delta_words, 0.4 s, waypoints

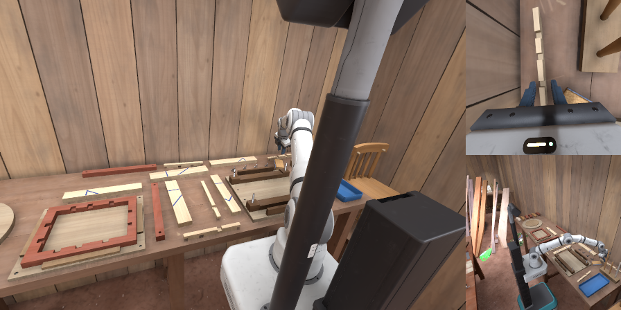R 359 554 1267, 15 91 37, 45 27 -85, 30. Base. Camera 626, 4 43 90, 100 -9 0

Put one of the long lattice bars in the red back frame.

R right 10 down 48 away 27 cw 1 B500500500
